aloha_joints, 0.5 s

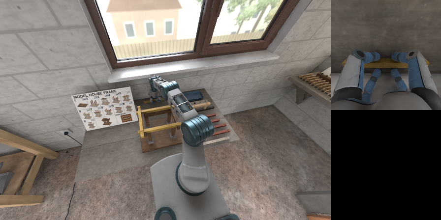R joints 20 -33 77 43 4 49 -35, 784 53 25, 20 0 -98, 70 70 14, 50, tips 0 -35 158, 34 0 157, 0 34 157, -34 0 157. Torso joints 580. Base. Head -14 52. Camera 13 144 825, 60 -15 -78, -25 -97 0
[0.351, -0.572, 1.344, 0.756, 0.067, 0.848, -0.613, 0.31, 0.000, -0.035, 0.158, 0.034, 0.000, 0.157, 0.000, 0.034, 0.157, -0.034, 0.000, 0.157, 0.580, 0.000, 0.000, 0.000, -0.251, 0.902]

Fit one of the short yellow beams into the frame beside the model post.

[0.350, -0.569, 1.349, 0.753, 0.064, 0.846, -0.621, 0.19, 0.000, -0.023, 0.158, 0.027, 0.000, 0.157, 0.000, 0.026, 0.157, -0.025, 0.000, 0.157, 0.580, 0.000, 0.000, 0.000, -0.253, 0.901]
